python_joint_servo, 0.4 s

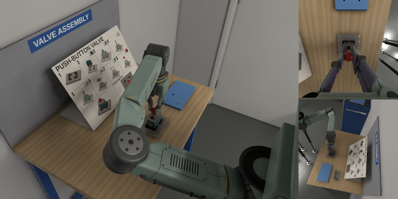R joints -28 110 78 106 68 96 11, 628 -218 963, 0 0 -100, -100 2 0, 24. Torso joints 615. Base. Camera 340 411 1628, 33 -67 -67, -88 -47 3
arm.servo_j([-0.494, 1.911, 1.360, 1.849, 1.184, 1.670, 0.184])
arm.gripper.move(0.024)
torso.move(0.615)
base.move(0.000, 0.000, 0.000)

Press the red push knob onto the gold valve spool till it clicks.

arm.servo_j([-0.494, 1.904, 1.370, 1.857, 1.194, 1.660, 0.181])
arm.gripper.move(0.000)
